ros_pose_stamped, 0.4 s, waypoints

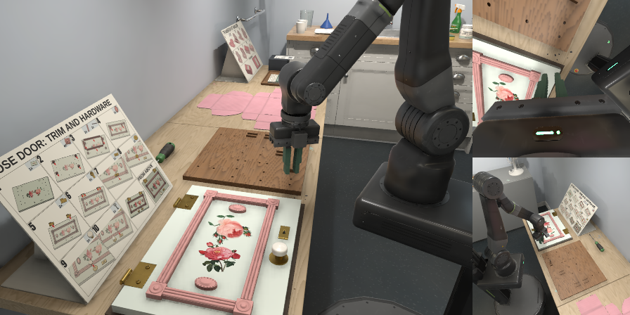R 324 178 95, 0 0 -100, -69 -72 0, 13. Base. Camera -24 922 545, 51 -73 -46, -82 -57 0
pose: {position: {x: 0.3235, y: 0.1778, z: 0.0946}, orientation: {x: -0.929, y: 0.371, z: 0.001, w: 0.000}}
gripper: {position: 0.0135}
base: {forward: 0.0000, left: 0.0000, turn_left: 0.000}

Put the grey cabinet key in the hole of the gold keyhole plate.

pose: {position: {x: 0.3850, y: 0.0338, z: 0.0736}, orientation: {x: -0.825, y: 0.565, z: -0.002, w: -0.001}}
base: {forward: 0.0002, left: -0.0001, turn_left: 0.000}
